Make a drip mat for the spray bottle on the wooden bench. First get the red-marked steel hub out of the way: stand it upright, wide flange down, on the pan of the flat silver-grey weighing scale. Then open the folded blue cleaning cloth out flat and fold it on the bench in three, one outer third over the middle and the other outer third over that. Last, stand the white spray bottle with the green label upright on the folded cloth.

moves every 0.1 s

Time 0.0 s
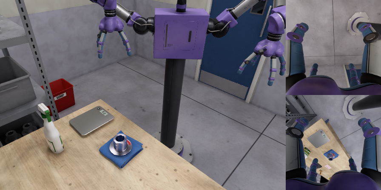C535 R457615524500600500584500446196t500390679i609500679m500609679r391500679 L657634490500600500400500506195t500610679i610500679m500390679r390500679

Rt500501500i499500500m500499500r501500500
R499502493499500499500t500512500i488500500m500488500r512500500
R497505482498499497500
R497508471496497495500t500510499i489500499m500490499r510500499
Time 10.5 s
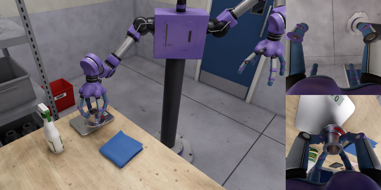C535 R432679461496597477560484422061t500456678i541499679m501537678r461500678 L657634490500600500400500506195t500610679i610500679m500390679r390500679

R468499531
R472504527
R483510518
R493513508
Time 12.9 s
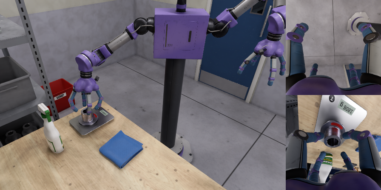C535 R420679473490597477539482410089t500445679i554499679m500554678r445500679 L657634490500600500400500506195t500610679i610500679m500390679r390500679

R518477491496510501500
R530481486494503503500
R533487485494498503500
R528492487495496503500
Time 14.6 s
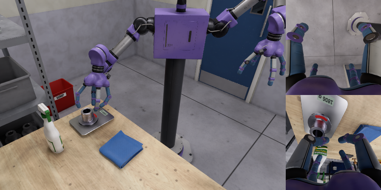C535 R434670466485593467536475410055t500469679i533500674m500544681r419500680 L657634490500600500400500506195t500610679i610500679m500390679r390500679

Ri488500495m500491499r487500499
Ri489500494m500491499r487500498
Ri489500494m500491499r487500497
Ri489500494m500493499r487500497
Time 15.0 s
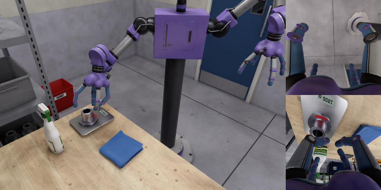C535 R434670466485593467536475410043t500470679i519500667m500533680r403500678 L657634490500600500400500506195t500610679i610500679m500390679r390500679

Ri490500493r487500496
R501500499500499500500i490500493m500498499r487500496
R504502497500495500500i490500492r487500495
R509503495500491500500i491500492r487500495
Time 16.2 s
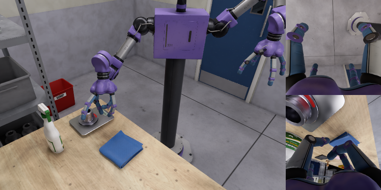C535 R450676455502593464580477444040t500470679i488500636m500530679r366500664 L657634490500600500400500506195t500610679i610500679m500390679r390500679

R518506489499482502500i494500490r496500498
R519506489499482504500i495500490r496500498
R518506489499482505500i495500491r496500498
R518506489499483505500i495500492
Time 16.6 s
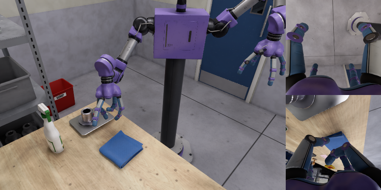C535 R458678450507593465593481468040t500470679i481500624m500530679r360500661 L657634490500600500400500506195t500610679i610500679m500390679r390500679

R518506489499483505500i495500493
R518506489498482505500i496500493
R518505489498482506500i496500493
R518506489499483506500i497500494
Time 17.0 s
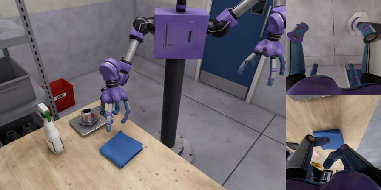C535 R466681445509593465599489494040t500470679i476500616m500530679r359500660 L657634490500600500400500506195t500610679i610500679m500390679r390500679

R519506489499483506500
R518506489499483506500
R518505489500483507500
R518505488501484508500
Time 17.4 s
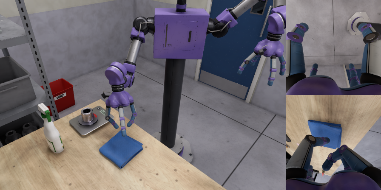C535 R474683440508594468598498520040t500470679i475500613m500530679r360500660 L657634490500600500400500506195t500610679i610500679m500390679r390500679

R519505489501484508500
R518505489501484508500
R518506489501484508500t500501499
R518505489501484508500t500502499
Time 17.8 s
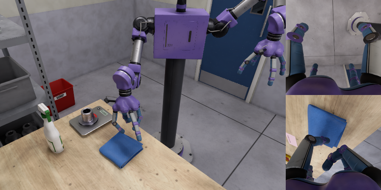C535 R481686435505596472590508543039t500471678i475500613m500530679r360500660 L657634490500600500400500506195t500610679i610500679m500390679r390500679

R518505490501484509500t500502498
R518506490501484509500t500502499
R516512490504486508500
R512519491508489506500
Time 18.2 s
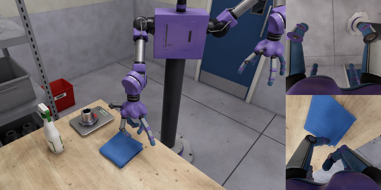C535 R488690431499598478576515563037t500473677i475500613m500530679r360500660 L657634490500600500400500506195t500610679i610500679m500390679r390500679

R507524494509494504500
R503526497508499503500
R501523499505501501500
R500518500
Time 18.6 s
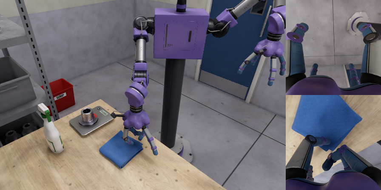C535 R489700430497599488574510566037t500473677i475500613m500530679r360500660 L657634490500600500400500506195t500610679i610500679m500390679r390500679

R500510500
hold
R500500500
hold
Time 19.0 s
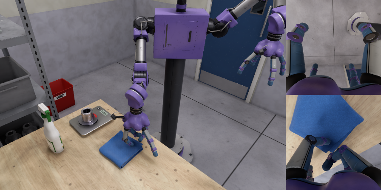C535 R489702430497599488574510566037t500473677i475500613m500530679r360500660 L657634490500600500400500506195t500610679i610500679m500390679r390500679

Rt500506502m500494500
Rt500505503
Rt500505503m500494500
Rt500509499m500494500
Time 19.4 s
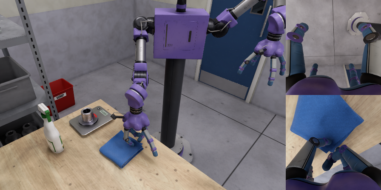C535 R489702430497599488574510566026t500478681i475500613m500524679r360500660 L657634490500600500400500506195t500610679i610500679m500390679r390500679

Rt500512497m500494500
Rt500515494m500494499
Rt500515493m500492498
Rt500513493m500492497
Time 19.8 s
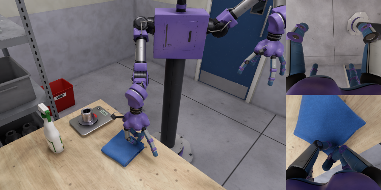C535 R489702430497599488574510566005t500494675i475500613m500518679r360500660 L657634490500600500400500506195t500610679i610500679m500390679r390500679

Rm500491497
Rt500507496m500490496
hold
Rm500489495
hold
R501499501
R509494502499500499500
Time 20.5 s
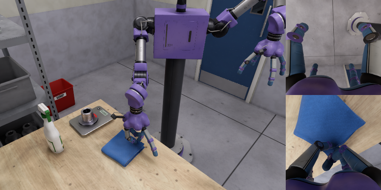C535 R490701430497599488574510566003t500495675i475500613m500517680r360500660 L657634490500600500400500506195t500610679i610500679m500390679r390500679

R519489504497499498500m500489494
R529490506497499498500
R535494507499500498500
R537500507
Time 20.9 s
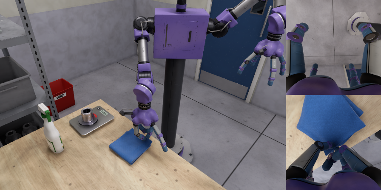C535 R503698432500599484574510566003t500495675i475500613m500517680r360500660 L657634490500600500400500506195t500610679i610500679m500390679r390500679

R534503506500500499500
R526507505
R517509503
R508507501501500499500
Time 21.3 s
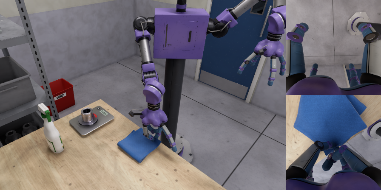C535 R513701434501599484574510566003t500495675i475500613m500517680r360500660 L657634490500600500400500506195t500610679i610500679m500390679r390500679

R503502500
hold
hold
Rt500490502m500506500
hold
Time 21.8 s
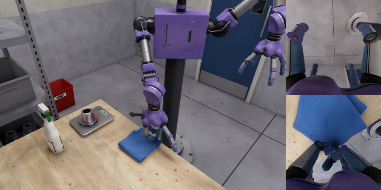C535 R513701434502599485574509566005t500493675i475500613m500518679r360500660 L657634490500600500400500506195t500610679i610500679m500390679r390500679

Rt500490502
Rt500490502m500506500
Rt500490501m500506500
Rt500490501m500506500
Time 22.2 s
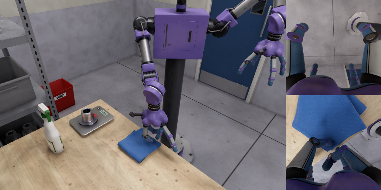C535 R513701434502599485574509566027t500479678i475500613m500526679r360500660 L657634490500600500400500506195t500610679i610500679m500390679r390500679

Rt500492500
Rt500497499
hold
hold
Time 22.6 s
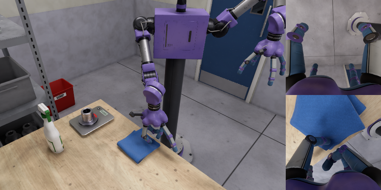C535 R513701434502599485574509566036t500474677i475500613m500529679r360500660 L657634490500600500400500506195t500610679i610500679m500390679r390500679

hold
hold
R500485501495499500500
R501472500492500499500
R506473494497506499500
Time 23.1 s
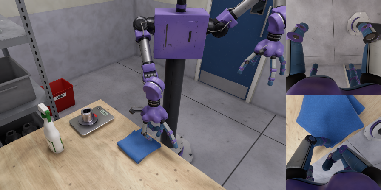C535 R513695434502598479574513566036t500474677i475500613m500529679r360500660 L657634490500600500400500506195t500610679i610500679m500390679r390500679

R511485486503511498500
R511493485505511498500
R507498490505508499500
R504500495
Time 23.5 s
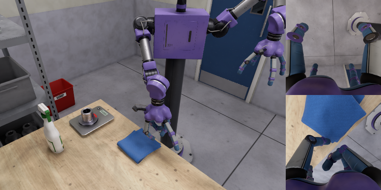C535 R517691429501599484583508555036t500474677i475500613m500529679r360500660 L657634490500600500400500506195t500610679i610500679m500390679r390500679

hold
hold
hold
R497507492503501501500
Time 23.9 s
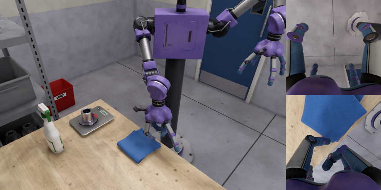C535 R517691428502599484584507554036t500474677i475500613m500529679r360500660 L657634490500600500400500506195t500610679i610500679m500390679r390500679

R495513486505501502500
R494516487505500502500
R496516493503500501500
R498515497
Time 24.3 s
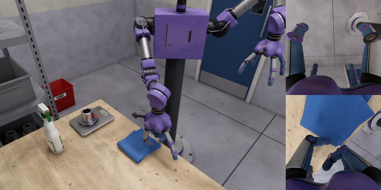C535 R515698424499600492584505554036t500474677i475500613m500529679r360500660 L657634490500600500400500506195t500610679i610500679m500390679r390500679

R499513498
R500508500
R500503500
hold
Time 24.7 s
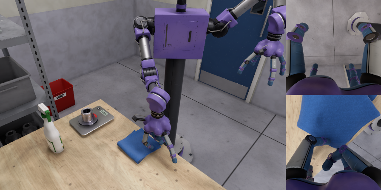C535 R515701424499600492584505554036t500474677i475500613m500529679r360500660 L657634490500600500400500506195t500610679i610500679m500390679r390500679

hold
Rt500506503m500494500
Rt500505503
Rt500505503m500494500
